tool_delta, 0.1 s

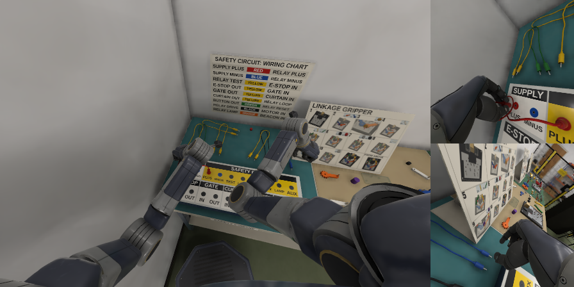R 389 596 402, 0 100 9, 99 2 -11, 12, tips 15 28 124, 15 66 125, 6 44 74, -10 40 66, -22 39 60. L -134 613 372, -17 98 -11, 55 0 -83, 3, tips 15 -37 124, 24 -55 126, 6 -55 125, -10 -42 56, -22 -42 51. Base. Head -11 52. Camera 707, 0 78 62, 100 0 0

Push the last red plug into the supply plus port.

R500501506497499506499t500500500i500500500m500500500r500500500l500500500 L500500500500500500497t502482493i498509496m499508496r500500500l500500500 B500500500 E500500
